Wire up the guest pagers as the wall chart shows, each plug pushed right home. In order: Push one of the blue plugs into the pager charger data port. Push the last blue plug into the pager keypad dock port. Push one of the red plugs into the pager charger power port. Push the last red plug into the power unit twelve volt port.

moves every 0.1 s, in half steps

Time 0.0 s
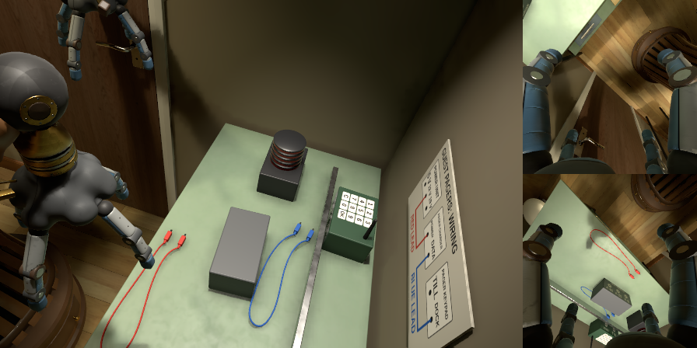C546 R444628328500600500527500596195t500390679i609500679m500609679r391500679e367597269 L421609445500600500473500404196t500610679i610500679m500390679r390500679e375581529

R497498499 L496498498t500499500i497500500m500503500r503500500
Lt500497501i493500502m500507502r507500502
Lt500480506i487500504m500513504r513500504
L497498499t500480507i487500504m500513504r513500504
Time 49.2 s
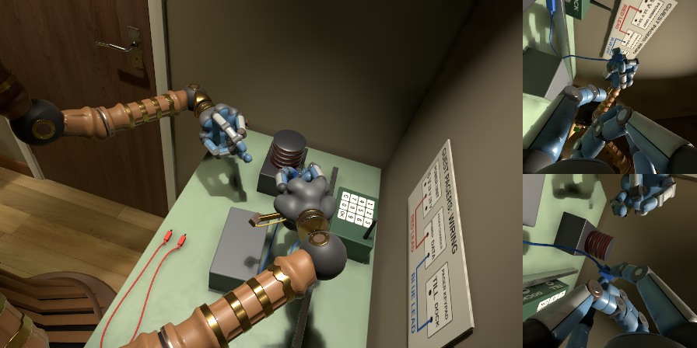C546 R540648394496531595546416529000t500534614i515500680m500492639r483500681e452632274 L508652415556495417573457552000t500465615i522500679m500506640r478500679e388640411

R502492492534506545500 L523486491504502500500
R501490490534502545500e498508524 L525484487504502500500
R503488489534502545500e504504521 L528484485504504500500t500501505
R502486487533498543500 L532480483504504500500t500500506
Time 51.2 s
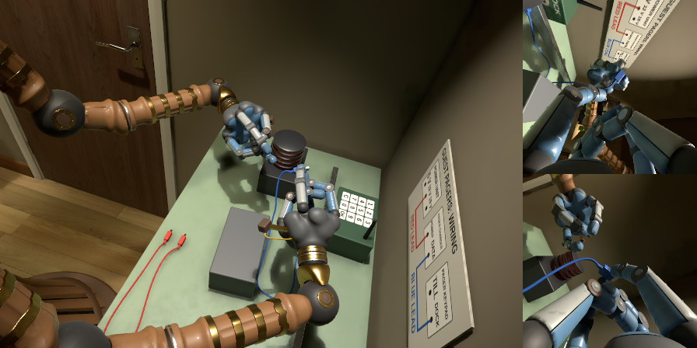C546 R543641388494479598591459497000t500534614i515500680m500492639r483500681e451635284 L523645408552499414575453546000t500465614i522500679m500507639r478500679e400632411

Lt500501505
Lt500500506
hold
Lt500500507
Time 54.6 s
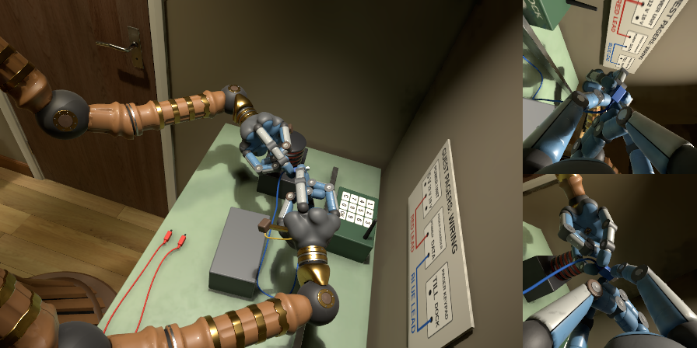C546 R543641388494479598591459497000t500534614i515500680m500492639r483500681e451636284 L535643394552505415574448543000t500465615i511500678m500507640r489500678e406629406

Li492500497r508500497
Li490501495r510500495
Lt500501505i488501493r512501493
Lt500501506
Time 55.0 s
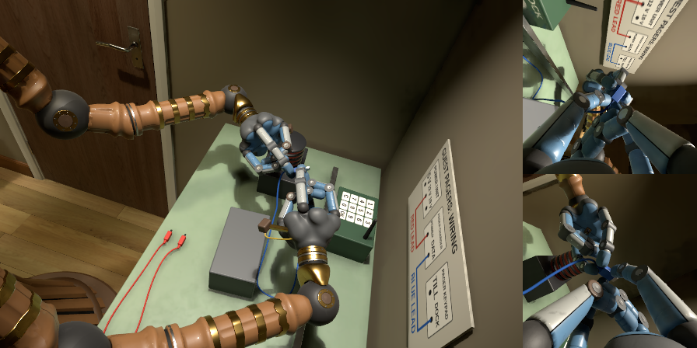C546 R543641388494479598591459497000t500534614i515500680m500493640r483501681e451635284 L535643394552505415574448543000t500465615i511500678m500507639r489500678e405629406

hold
Lt500500507i505501501r495500501
hold
Li505501501r495500501
Lt500502504i505500500m500506491r495500500
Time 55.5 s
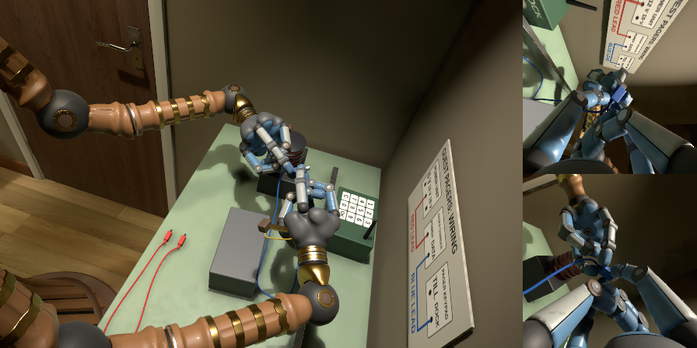C546 R543641388494479598591459497000t500534614i515500680m500492639r483501681e451636284 L535643394552505415574448543000t500465615i515500679m500506640r485500679e406629406

Li505500500m500506491r495500500
Li505499500r495500500
Lt500501505i504499500r496500500
Lt500501506i503500500m500506491r497500500
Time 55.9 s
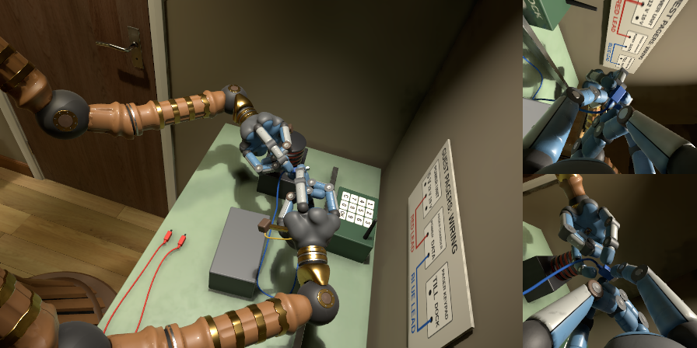C546 R543641388494479598591459497000t500534614i515500680m500493640r483500681e451636284 L535643394553505415574448543000t500466614i519500679m500507639r480500679e406629406

hold
Lt500500507
hold
hold
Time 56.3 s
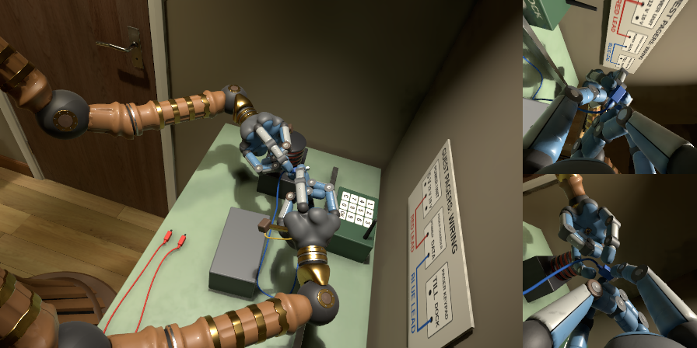C546 R543641388494479598591459497000t500534614i515500680m500492639r483500681e451636284 L535643394553505415574448543000t500465615i522500679m500507640r478500679e406629406

Lt500501504m500506491
Lm500506491
L499498498
L500498496t500501505
Lt500501506
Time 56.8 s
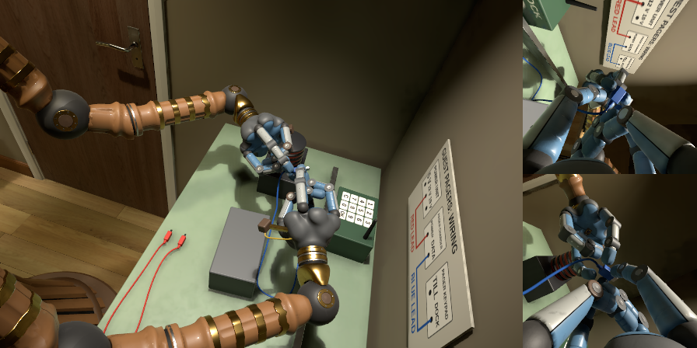C546 R543641388494479598591459497000t500534614i515500680m500493640r483500681e451636284 L536643394553505415574448543000t500465615i522500679m500507639r478500679e406628406

Lm500506491
Lt500500507
hold
Li495500500r505500500
Lt500502504m500506491
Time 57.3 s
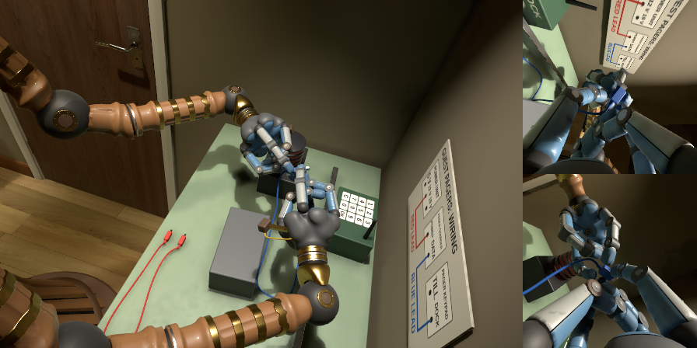C546 R543641388494479598591459497000t500534614i515500680m500492639r483500681e451636284 L536643393553505415574448543000t500465615i520500679m500507640r480500679e406629406

Li495500500m500506491r505500500
Li494500499r506500499
Lt500501505i494500499r506500499
Lt500500506i493500498m500506491r507500498
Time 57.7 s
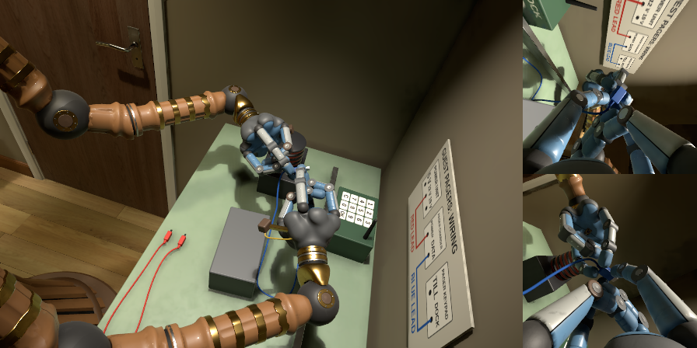C546 R543641388494479598591459497000t500534614i515500680m500493640r483500681e451636284 L536643393552505415574448543000t500465614i514500679m500507639r486500679e406629406

Li493500497r508500497
Lt500500507i492500497r508500496
Li492501496r509501495
Li491501496r510501495
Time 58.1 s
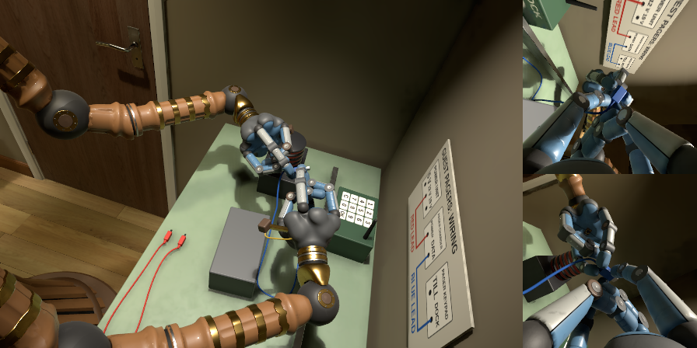C546 R543641388494479598591459497000t500534614i515500680m500492639r483501681e451635284 L536643393552505415574448543000t500465615i510499678m500507640r489500678e406629406

Lt500502504i489502494m500506491r511502494
Li489502493r511502493
hold
Rt500500507i505500500m500494491r501500500
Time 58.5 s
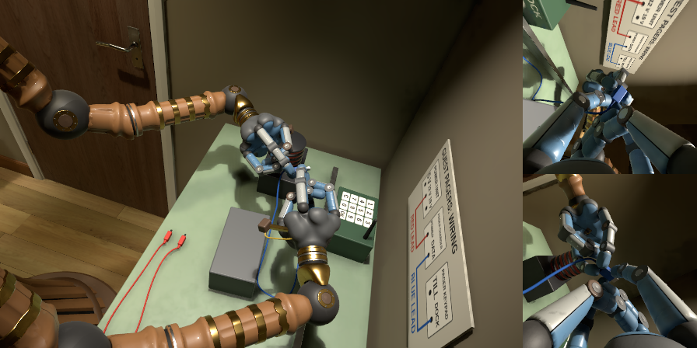C546 R543641388494479597591459497000t500534614i515501680m500493640r483501681e451635284 L536643393552505415574448543000t500466614i510500677m500507639r490501677e406629406

Rt500499505r501500500
Rt500499504i505500500m500494491r500499500
Ri505500501
Rt500499505i502500500
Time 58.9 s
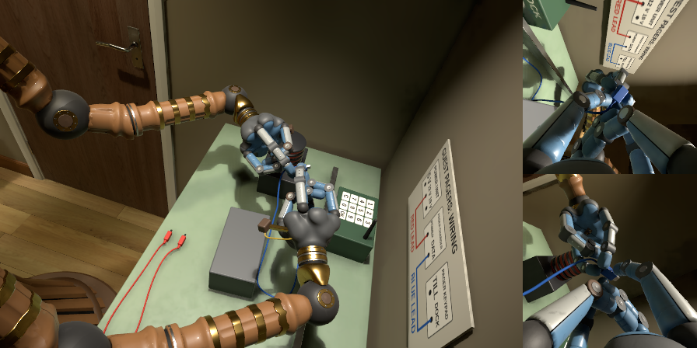C546 R543641388494479598591460497000t500534614i522501680m500492639r482501682e451636284 L536643393553505415574448543000t500466614i510501677m500508639r490502677e406628406

Rt500500506i499500500
Rm500494491
Rt500500507
Rr500501500
Rm500494491
hold
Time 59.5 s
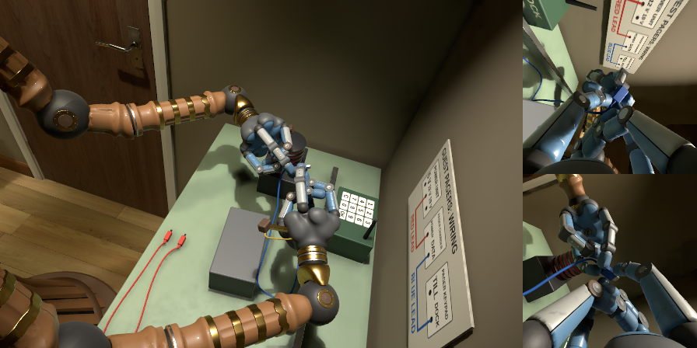C546 R543641388494479598591460497000t500535615i520501680m500493640r482501682e451636284 L536643393553505415574448543000t500466614i510502677m500508639r490502677e406629406

Rt500499504m500494491
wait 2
Rt500499505
Rt500499506
hold
Rt500500507m500494491
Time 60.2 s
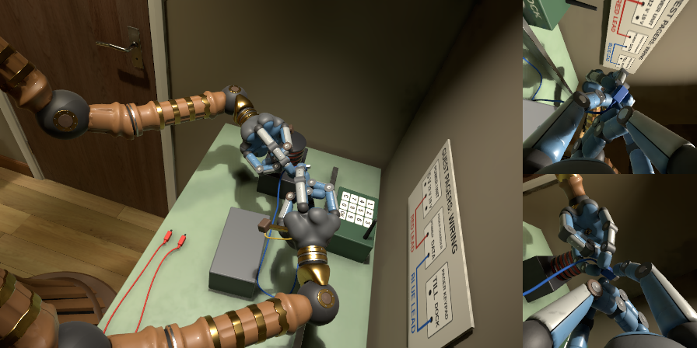C546 R543641388494479598591460497000t500535614i520501680m500492639r482501682e451636284 L536643393553505415574448543000t500466614i510502677m500507640r490502677e406629406

hold
hold
Rt500499504m500494491
L495496508
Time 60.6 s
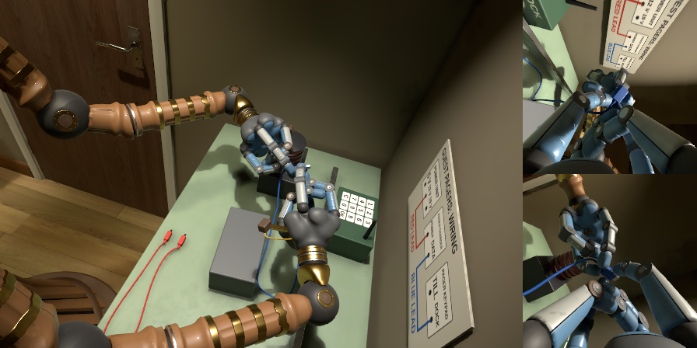C546 R543641388494479598591460497000t500535615i520501680m500493640r482501682e451636284 L536643393552505415574448543000t500466614i510502677m500508639r490502677e406629406

R497498495 L494488520
R499500487t500499505i501500500r499499499 L494476536
R501500478t500499506i501500499r495499500 L492464552502500499500
R502500473i502499499m500494491 L490450557504500495500
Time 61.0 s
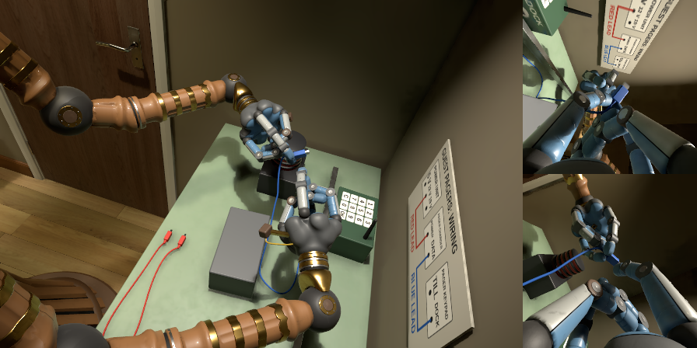C546 R544642385494479598591460497000t500535614i520501680m500492639r480501681e451635283 L535638403553505415574447542000t500466614i510502677m500508640r490502677e407628409

R502502473t500500507r495499500 L493438554509498492500
R502502473m500494491r497500500e516488488 L494430548513496490500
R502500473r498500499e516488488 L494426541513496487500
R505502469t500499505m500494491r500500499e515490491 L493426539517496485500
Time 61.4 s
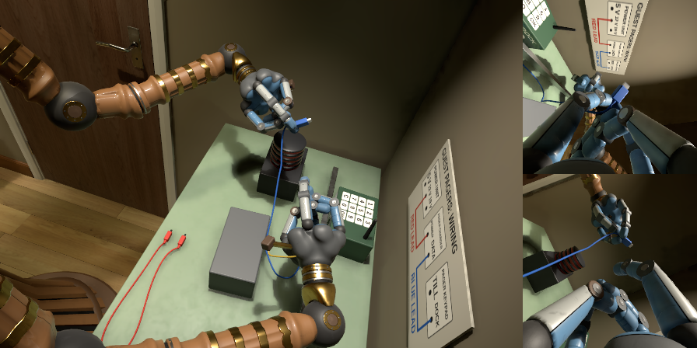C546 R545643378494479597591460497000t500535615i522500679m500493640r476500681e451634280 L534622413556510418568437539000t500466614i510502677m500508639r490502677e408626411

R507502465t500498504r501500498e515492491 L493426539522496482500
R506502464 L494428536524496481500
R504504465t500499505 L496432533522496482500
R502502468t500500506m500494491 L497442530518496487500
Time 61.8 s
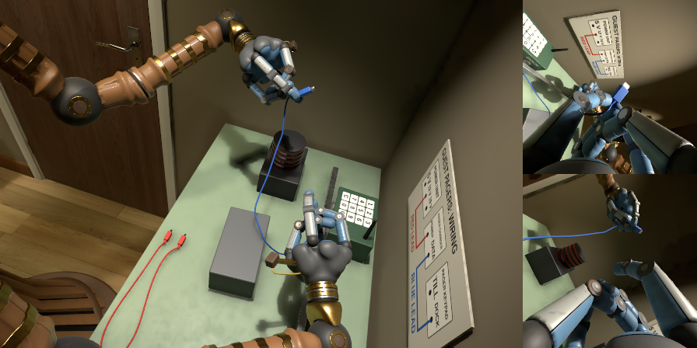C546 R547644370494479597591460497000t500534614i522500679m500492639r478500679e452633278 L534608421561516422557423528000t500466614i510502677m500507640r490502677e411625414

R503500477 L497454523509498492500
R501498486t500500507 L496468516504500495500
hold
L497494502
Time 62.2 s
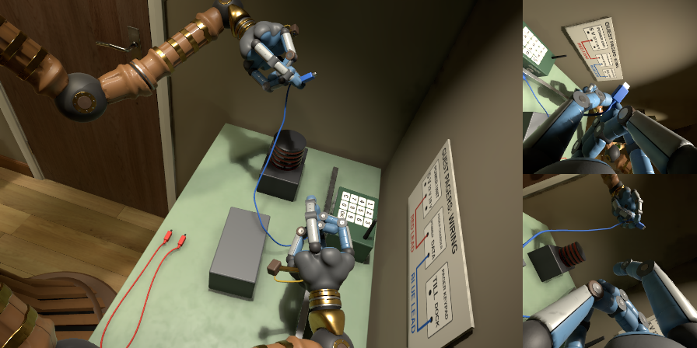C546 R548644367494479598591460497000t500535615i522500679m500493640r478500679e453633277 L534602424561517423555421526000t500466614i510502677m500508639r490502677e413623415

Rt500499504m500494491
hold
hold
Rt500499505 L480504505502500499500
Rt500499506 L462510511
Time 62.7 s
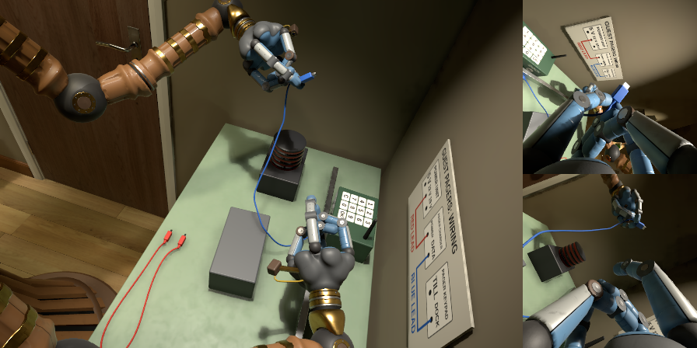C546 R548644367494479597591460497000t500535614i522500679m500493640r478500679e453633277 L533602424561517423555420526000t500466614i510502677m500508640r490502677e412623415

Rm500494491 L445514517502498496500
Rt500500507 L433520520506498494500e459532494
Rm500494491 L426522521508498493500
L429522522508498490500
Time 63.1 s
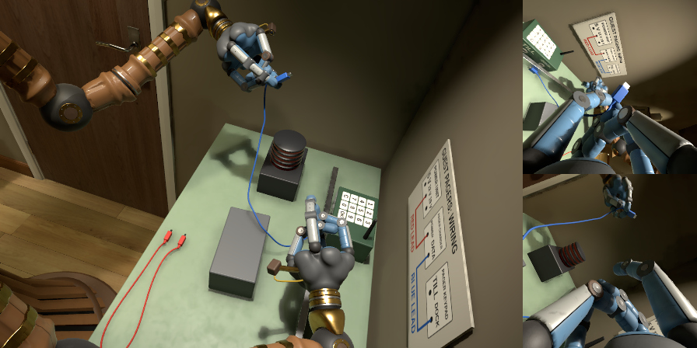C546 R548644367494479597591459497000t500535615i522500679m500493640r478500679e453633277 L519607428564519425551417523000t500466614i510502677m500508639r490502677e402631414

Rt500499504m500494491 L429524522510500489500
L429522522511500491500
L429522522513498490500
Rt500499505 L428522520513498487500
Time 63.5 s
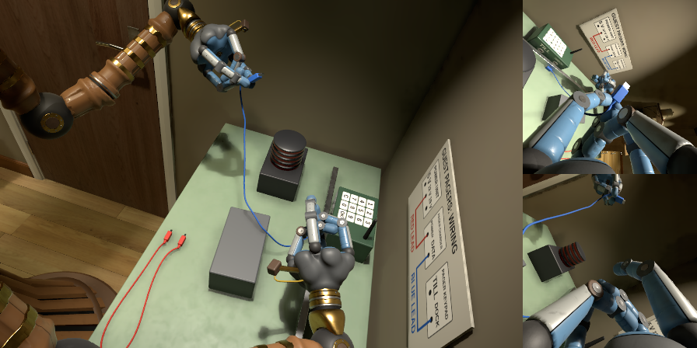C546 R548644367494479597591460497000t500535615i522500679m500493640r478500679e453633277 L504612433567520429544412516000t500466614i510502677m500508640r490502677e389639415

Rt500499506 L429522522513498487500
Rm500494491 L428520525513498490500
Rt500500507 L428522525513498490500
Rm500494491 L429522522513498490500
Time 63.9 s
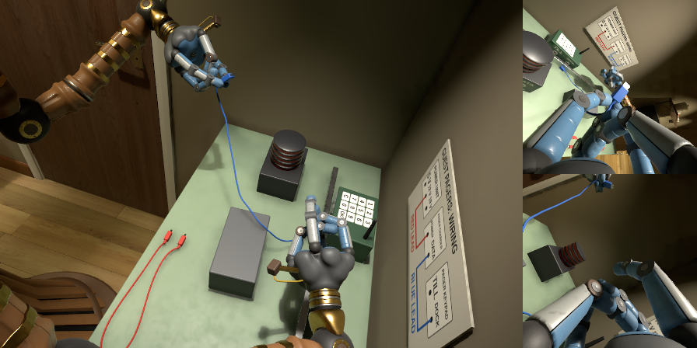C546 R548644367494479597591459497000t500535615i522500679m500493639r478500679e453633277 L488617438571522433536407507000t500466614i510502677m500508640r490502677e373645416

L429522522513498490500
Rt500499504m500494491 L427520523513500490500
Rt500498504 L429520522509500492500
L432522523508500493500
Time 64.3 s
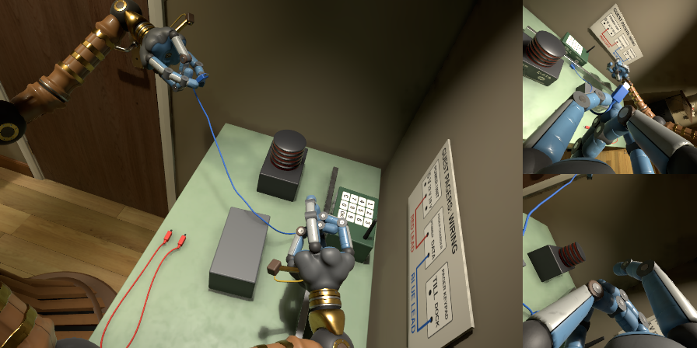C546 R548644367494479597591459497000t500535615i522500679m500493640r478500679e453633277 L475622442573524436530405499000t500466614i510502677m500508639r490502677e358649417

Rt500499505 L438520521507500496500
Rt500500506m500494491 L445516517505500497500
L456514513503500498500
Rt500500507 L468510510502500499500
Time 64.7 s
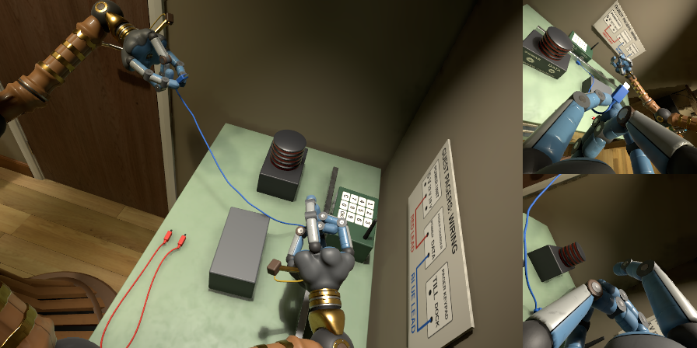C546 R548644367494479597591459497000t500535615i522500679m500493639r478500679e453633277 L461626447575525438527404495000t500466614i510502677m500508640r490502677e346650418

L483504506
hold
Rt500498504m500494491 L497498499
hold
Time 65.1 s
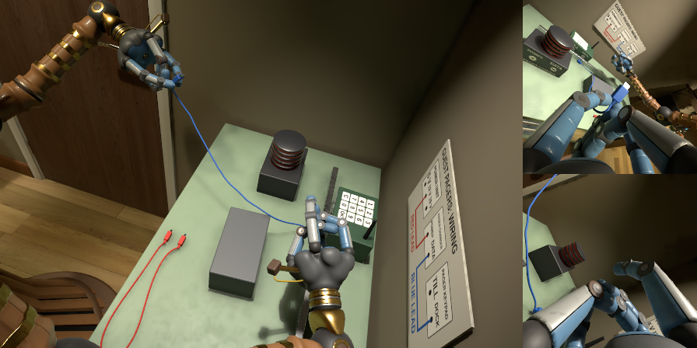C546 R548644367494479598591460497000t500535615i522500679m500493640r478500679e453633277 L459627447575525438527404494000t500466614i510501677m500508639r490502677e344650418

hold
Rt500499505 L494498501
Rt500500506m500494491 L485498509
L474500518500498500500
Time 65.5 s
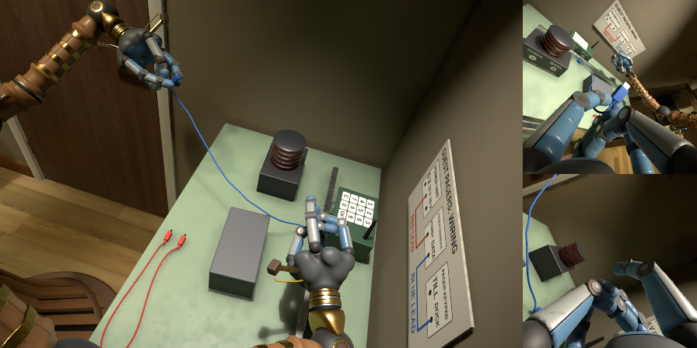C546 R548644367494479598591460497000t500535614i522500679m500492639r478500679e453633277 L458627448574525438527404494000t500466614i510501677m500508640r490502677e344650418

Rt500500507 L467500522499496498500
L462500526499496498500
L462500526500496500500
Rt500499504m500494491 L464500526500496500500
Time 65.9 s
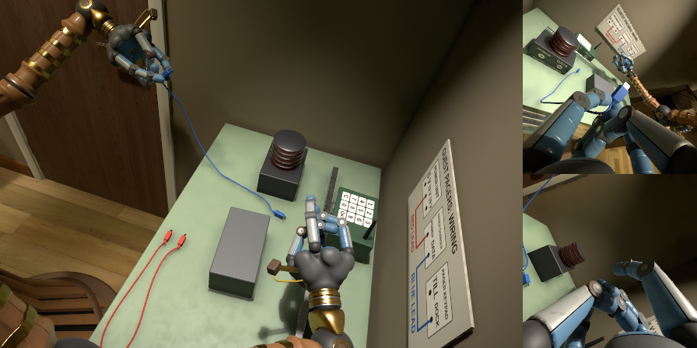C546 R547644367494479597591459497000t500535615i522500679m500493640r478500679e453633277 L451627453577524441527404495000t500466614i510502677m500508639r490502677e340650418

L464500526500496500500
L465500524500496500500
Rt500499505 L469500519
Rt500499506 L476500515500498500500
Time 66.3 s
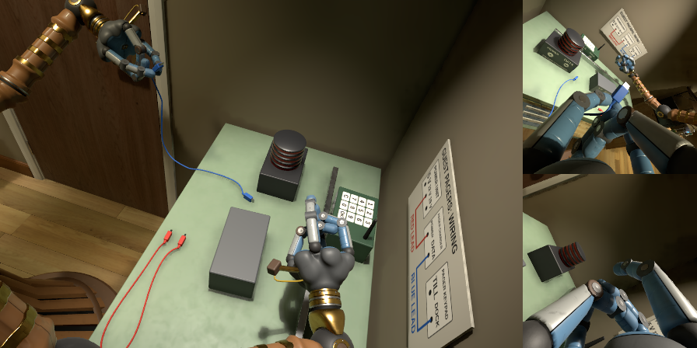C546 R548644368494479598591459497000t500535615i522500679m500493640r478500679e453633277 L444627459578525443527404496000t500466614i510502677m500508640r490502677e337650418

Rm500494491 L486500508
Rt500500507
Rm500494491
hold
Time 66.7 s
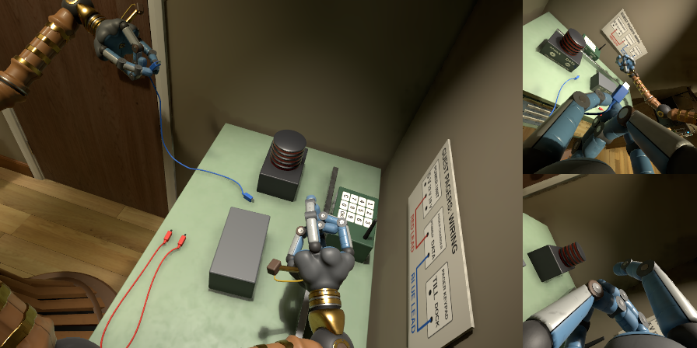C546 R548644368494479598591460497000t500535615i522500679m500493640r478500679e453633277 L442627460579525443527404496000t500466614i510502677m500508639r490502677e336650418

Rt500499504m500494491 L496496498
Rt500498504 L491484485498506497500
L485472472494510494500
Rt500499505 L483462461492514495500
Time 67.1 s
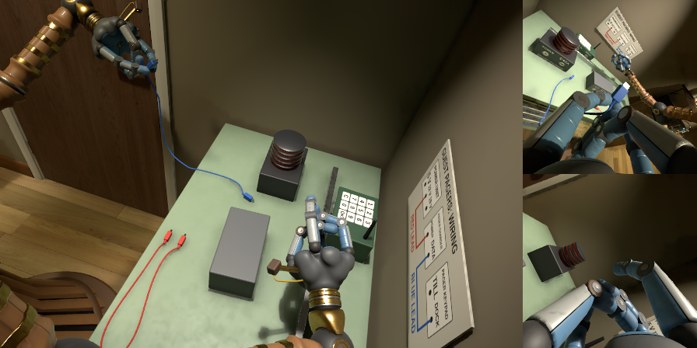C546 R548644368494479598591460497000t500534614i522500679m500493639r478500679e453633277 L441624456577522440525403497000t500466614i510501677m500508640r490502677e336650418

Rt500500506m500494491 L482456455490518495500
L482452450489518493500
Rt500500507 L482452450489518493500
L480452451489518493500
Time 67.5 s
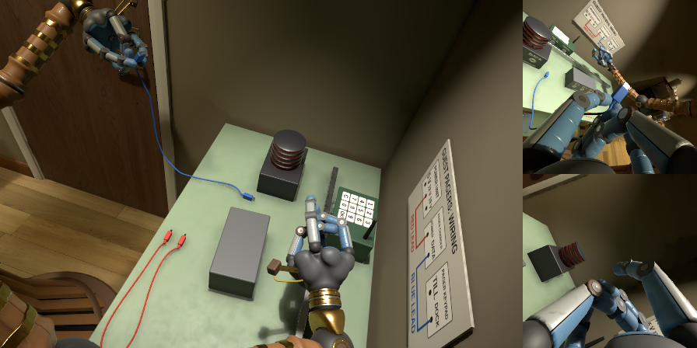C546 R548644368494479598591460497000t500535615i522500679m500493639r478500679e453633277 L437614445569514429521402501000t500466614i510501677m500508640r490502677e336650417

L480454451489518493500
Rt500498504m500494491 L481454453489520493500
L479452454489520493500
L479454454489518493500
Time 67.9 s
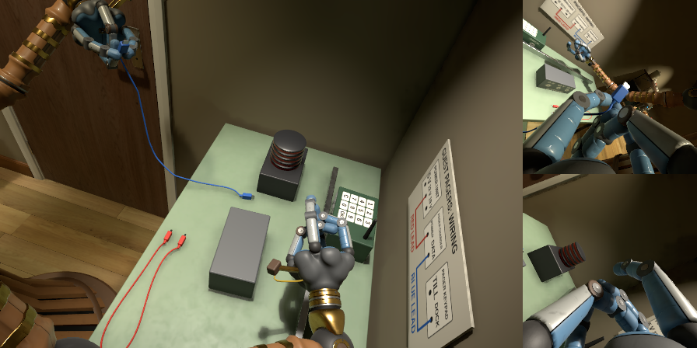C546 R548644367494479598591460497000t500534614i522500679m500493640r478500679e453633277 L433603434559505420517402507000t500466614i510501677m500508639r490502677e337650417

Rt500499505 L480454451489518493500
Rt500500506m500494491 L478452452489518493500
L478454452489518493500
Rt500500507 L480458456489518493500
